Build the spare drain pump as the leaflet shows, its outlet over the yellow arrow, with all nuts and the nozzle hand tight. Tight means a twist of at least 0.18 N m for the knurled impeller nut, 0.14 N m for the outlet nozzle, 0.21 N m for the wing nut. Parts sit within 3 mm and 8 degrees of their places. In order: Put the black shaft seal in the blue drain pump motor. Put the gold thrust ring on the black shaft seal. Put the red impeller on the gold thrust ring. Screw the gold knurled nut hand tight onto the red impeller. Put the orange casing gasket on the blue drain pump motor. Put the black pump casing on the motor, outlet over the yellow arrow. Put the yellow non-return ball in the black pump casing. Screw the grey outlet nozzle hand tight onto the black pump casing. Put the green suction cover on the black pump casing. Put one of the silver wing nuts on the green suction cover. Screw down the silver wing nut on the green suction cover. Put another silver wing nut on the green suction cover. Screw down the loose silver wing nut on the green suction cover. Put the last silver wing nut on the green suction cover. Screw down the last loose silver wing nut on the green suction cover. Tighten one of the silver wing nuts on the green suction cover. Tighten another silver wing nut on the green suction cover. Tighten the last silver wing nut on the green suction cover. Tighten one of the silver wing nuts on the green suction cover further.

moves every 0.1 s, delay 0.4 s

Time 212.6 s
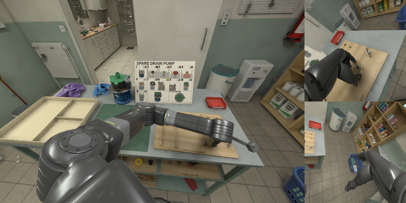C541 R623529229500600500572500569096t515488623i521606624m504606625r487607622l472604602e586505140 L578633319499600500436500423024t515480625i515426626m506456574r490460566l479461560e489594333 E545540

Lt501491497i501509497m500500497r500500497l500500497
Lt501488497i501512497l501500497
Lm500500497r500500497
Lt501488497m500500497r500500497l501499498
Lm500500497l501500498
Lm500500497r500500497l500500498
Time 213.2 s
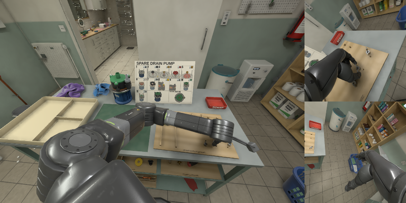C541 R623529229500600500572500569096t515488623i521606624m504606625r487607622l472604602e586505140 L578633319499600500436500423016t515475624i515432626m506456573r490460565l478461559e490594332 E545540

Lt501489498i502512497m500500497r500500497l500500498
hold
Lm500500497r500499497l500499498
hold
Lm500500497l500499498
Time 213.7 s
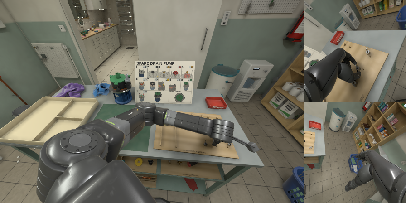C541 R623529229500600500572500569096t515488623i521606624m504606625r487607622l472604602e586505140 L578633319499600500436500423015t515474624i515432626m506456568r490460561l479460555e490594332 E545540

hold
Lm500499498r500499499l500499499
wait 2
L494484502500499500500t500488497r499498499
L487470505500497500500e497486509
L472471510500492500500
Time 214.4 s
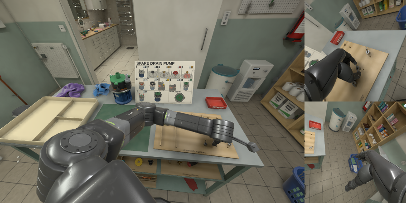C541 R623529229500600500572500569096t515488623i521606624m504606625r487607622l472604602e586505140 L578633319499600500436500423016t515475624i515433626m506455563r490459556l478458551e490594332 E545540

L458479514500488500500
L449484516500486501500
L448484518500486501500
L448485518500486500500e462492510
L448486518500486500500e460490508
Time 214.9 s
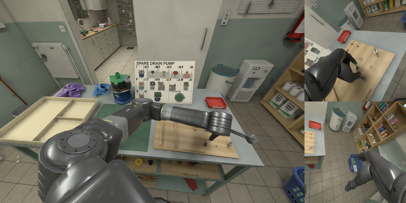C541 R623529229500600500572500569096t515488623i521606624m504606625r487607622l472604602e586505140 L570623322499600500443500418016t514474624i515433626m506455562r490457556l478458551e486590336 E545540

L448486519500485501500e460484508
L447485520499485501500e456470510
L448484519499486501500e454466508
L448484519500486501500e454473502
L448484519500485501500t502489498e454480496
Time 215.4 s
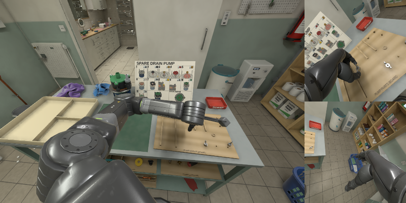C541 R623529229500600500572500569096t515488623i521606624m504606625r487607622l472604602e586505140 L543616331500600500466500406016t514474624i515433626m506455562r490457556l478458551e467588341 E545540

L450483520500485500500e453479492
L451483523500486500500
L452484525499486501500
L453485526499485501500
L454484528500485501500
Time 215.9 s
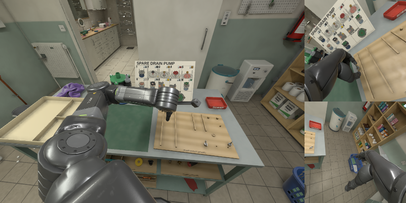C541 R623529229500600500572500569096t515488623i521606624m504606625r487607622l472604602e586505140 L515607342499600500493500400016t515475624i515433626m506455562r490457556l478458551e442574343 E545540

L455483530500485501500
L457483531500485500500
L458484532500484500500
L460484534500484501500
L461483536501484501500
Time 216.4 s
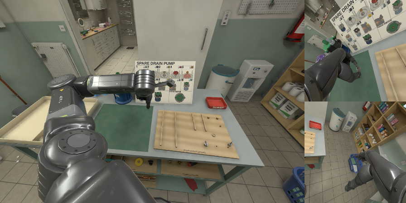C541 R623529229500600500572500569096t515488623i521606624m504606625r487607622l472604602e586505140 L489599356499600499520499402016t515475624i515433626m506455562r490457556l478458551e418561335 E545540

L462483538501484500500
L464483539500484500500
L465483540500484501500
L468484540501485501500
L468483542501484501500
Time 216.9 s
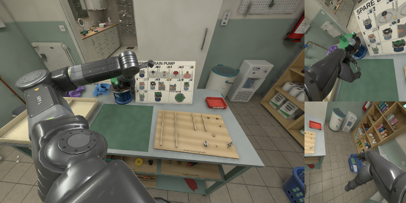C541 R623529229500600500572500569096t515488623i521606624m504606625r487607622l472604602e587505140 L467590374499600499548499412016t515475624i515433626m506455562r490457556l478458551e406552326 E545540

L469482542501484501500
L470483543501484501500
L469482542501484501500e527508521
L469483540501484501500
L470487539501484501500
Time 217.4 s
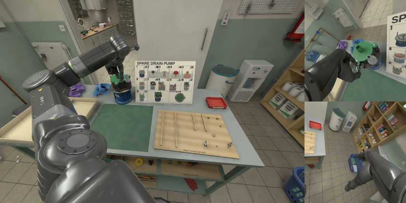C541 R623529229500600500572500569096t515488623i521606624m504606625r487607622l472604602e587505140 L448581396500600498571499430016t515475624i515433626m506455562r490457556l478458551e408553327 E545540

L474494536501485501500
L482505527501490501500
L491517516501496502500
L496522507501499502500
L499521503
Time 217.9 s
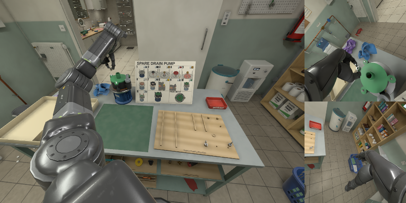C541 R623529229500600500572500569096t515488623i521606624m504606625r487607622l472604602e587505140 L431574418501600498589498454016t515475624i515433626m506455562r490457556l478458551e424557338 E545540

L500512501
hold
hold
hold
L501499499
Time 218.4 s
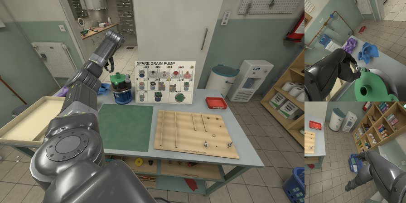C541 R623529229500600500572500569096t515488623i521606624m504606625r487607622l472604602e587505139 L426583425500600498592499460016t515475624i515433626m506455562r490457556l478458551e431558341 E545540

L501500499
L502501499501500500500
L503501499
L502500499
hold
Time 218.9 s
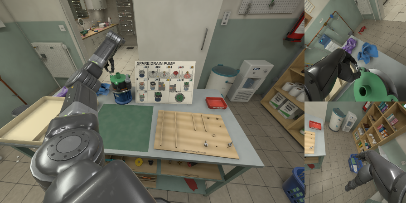C541 R623529229500600500572500569096t515488623i521606624m504606625r487607622l472604602e587505140 L426584425500600498592500460016t515475624i515433626m506455562r490457556l478458551e431559341 E545540

hold
L501499500
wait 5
L503498498
hold
hold
hold
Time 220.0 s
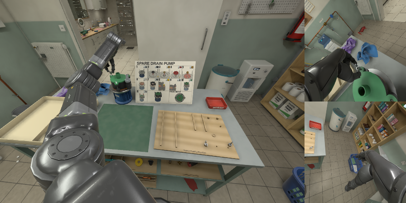C541 R623529229500600500572500569096t515488623i521606624m504606625r487607622l472604602e587505140 L427585425500600499592500460016t515475624i515433626m506455562r490457556l478458551e430559341 E545540

hold
L501501499
L501504499
L500504500
L500504500
L502505500
L502504500
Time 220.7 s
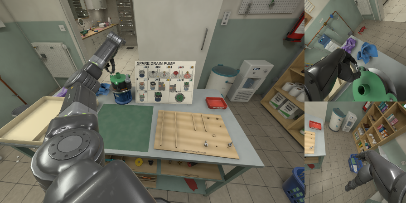C541 R623529229500600500572500569096t515488623i521606624m504606625r487607622l472604602e587505140 L427585424500600499592500460016t515475624i515433626m506455562r490457556l478458551e430559341 E545540

L502503500
L502502499
L502498499
hold
Lt499489497
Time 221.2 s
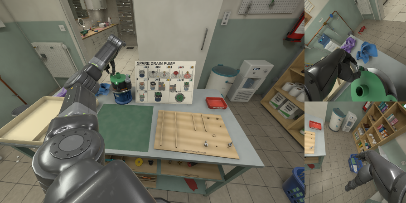C541 R623529229500600500572500569096t515488623i521606624m504606625r487607622l472604602e587505139 L427588425500600499592500460016t515474624i515432626m506455562r490457556l478458551e429560340 E545540

hold
hold
hold
L501499500500519500500
L501499499500539501500
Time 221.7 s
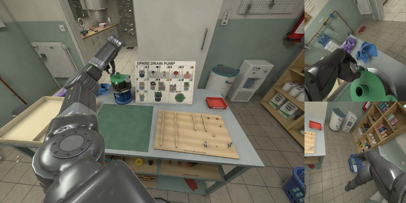C541 R623529229500600500572500569096t515488623i521606624m504606625r487607622l472604602e587505139 L427588424500600499592500460015t515474624i515432626m506455562r490457556l478458551e429560340 E545540

L501498498500547501500t502490498
L501499499500547500500
L502499499500547499500
L502498499500543499500
L502498500500528500500
L502498500501511500500
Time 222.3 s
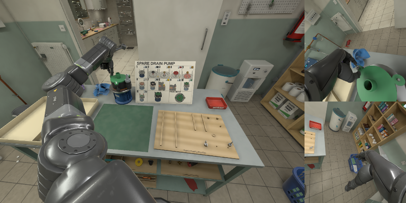C541 R623529229500600500572500569096t515488623i521606624m504606625r487607622l472604602e587505140 L427588425498600499550501414015t515474624i515432626m506455562r490457556l478458551e412556331 E545540

hold
hold
Lt500493499i502510498
Lt500498499i500503499
Lt500501500i500499500
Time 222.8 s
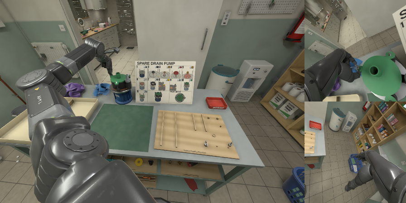C541 R624529229500600500572500569096t515488623i521606624m504606625r487607622l472604602e587505139 L428588424498600501511501401015t515473624i515431626m506455562r490457556l478458551e407551326 E545540

Lt500501500i500499500
Lt500502500i500498500
L501499500t500502500i500498500
Lt500506500i500495500m500500502r500501501l500501501
Lt500511500i500491500m500501506r500501502l500500503
Lt500515500i500487499m500502507r500502506l500501503
Lt500518500i500484499m500501507r500501504l501502506
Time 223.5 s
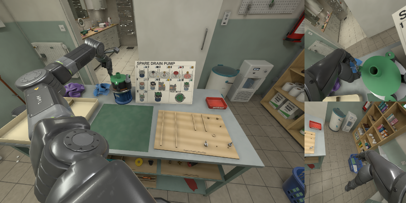C541 R624529229500600500572500569096t515488623i521606624m504606625r487607622l472604602e587505140 L428588424498600501511501401018t515475624i515429626m506455562r490457556l478458551e406551325 E545540

Lt500517500i500484500m500500506r500501507l501501503
Ll500500503
Lr500501503l500500502
Lm500500501r500500502
L502499499
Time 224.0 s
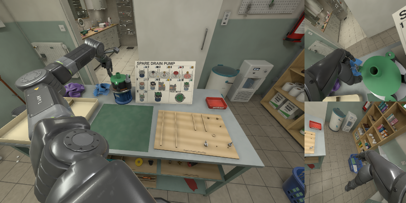C541 R623529229500600500572500569096t515488623i521606624m504606625r487607622l472604602e587505140 L427588424498600501511501401040t515491624i515415625m506457570r490459561l478460555e406551325 E545540

L505500494499500500500l501500501
L509500488
L515502482499500499500
L517504477l500501501
L511504477e488489485
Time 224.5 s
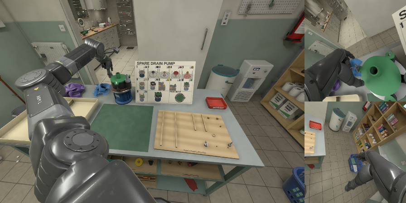C541 R624529229500600500572500569096t515488623i521606624m504606625r487607622l472604602e587505140 L428588424498600501511501401057t515502624i515404626m506457574r490460566l478460559e406551325 E545540

L503502479
L497500483
L493499486
L490499491
L489499495
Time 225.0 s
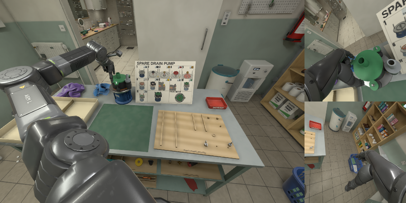C541 R623529229500600500572500569096t515488623i521606624m504606625r487607622l472604602e587505140 L433590414499600500511500401057t515502624i515404626m506457574r490460566l478461560e401546319 E545540

L487499500i499501500
L487499505i498502500
L489499510i498501499
L495499513
L501500515i498497499
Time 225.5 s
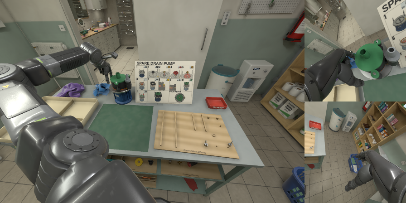C541 R623529229500600500572500569096t515488623i521606624m504606625r487607622l472604602e586505140 L428590408499600500511500401057t515502624i517404626m506457574r490460566l478461560e396541313 E545540

L506500515i499495499
L512500511i499493499
L516500506
L518500500i501494499
L518500495i502497500
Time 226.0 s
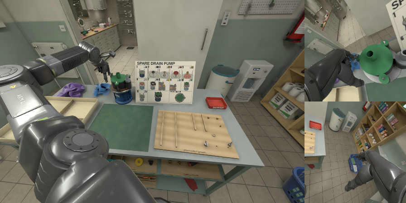C541 R623529229500600500572500569096t515488623i521606624m504606625r487607622l472604602e587505140 L425590414499600500511500401055t515502624i514408626m506457574r490460566l478461560e398543316 E545540

L514500490i503500500
L510499487i504503501
L503499485i504505502
L497499485i502507502
L492499489i501509502
